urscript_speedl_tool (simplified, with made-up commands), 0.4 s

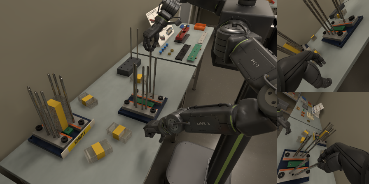R 63 377 823, 0 100 0, -88 0 -47, 0, tips 13 33 104, 20 44 105, 5 48 105, -9 36 48, -18 34 44. L 72 617 499, 0 100 0, 76 0 -65, 43, tips 13 -11 104, 20 -67 105, 5 -67 105, -8 -34 55, -18 -33 50. Base. Camera 691, 0 61 79, 100 -1 0

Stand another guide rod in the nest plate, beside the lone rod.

right: speedl(in_tool([0.025, 0.002, 0.018, 0.00, 0.00, -0.02]), a=5)
right: rq_move(254)
right: set_thumb([0.000, 0.000, 0.000])
right: set_index([0.000, 0.000, 0.000])
right: set_middle([0.000, 0.000, 0.000])
right: set_ring([0.000, 0.000, 0.000])
right: set_little([0.000, 0.000, 0.000])
left: speedl(in_tool([0.000, 0.000, 0.000, 0.00, 0.00, 0.00]), a=5)
left: rq_move(121)
left: set_thumb([0.000, 0.000, 0.000])
left: set_index([0.000, 0.000, 0.000])
left: set_middle([0.000, 0.000, 0.000])
left: set_ring([0.000, 0.000, 0.000])
left: set_little([0.000, 0.000, 0.000])
set_base([0.000, 0.000, 0.000])
